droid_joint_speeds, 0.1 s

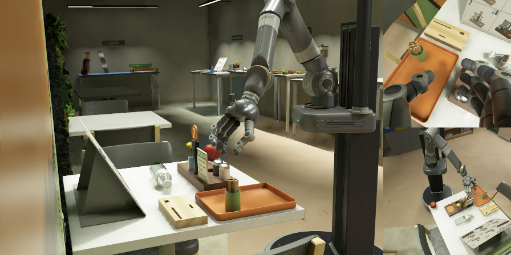R joints -13 25 39 125 73 -16 18, 461 446 897, 42 47 -78, 74 -67 -1, 49, tips 0 -37 176, 30 35 178, 0 36 178, -30 35 178. Torso joints 680. Base. Camera 482 1779 1214, 7 -98 -18, -100 -7 -3

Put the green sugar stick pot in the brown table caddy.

[-0.60, 0.37, -0.03, -0.44, 1.04, -0.73, -0.08, 0.67, 0.000, 0.000, 0.000, 0.000, 0.000, 0.000, 0.000, 0.000, 0.000, 0.000, 0.000, 0.000, 0.002, 0.000, 0.000, 0.00]
